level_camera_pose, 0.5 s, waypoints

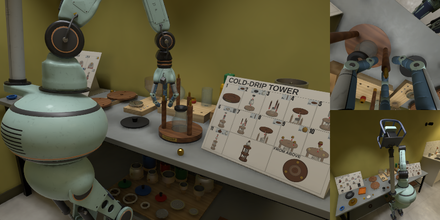R -1 330 1017, 0 100 0, -84 0 55, 37, tips 0 -26 147, 23 13 147, -23 13 147. Base. Camera 473, 0 34 94, 100 0 0
R500583504500600500416500555037t500500500i500500500m500500500 B500500500

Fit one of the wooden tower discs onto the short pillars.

R499567506500600500416500555037
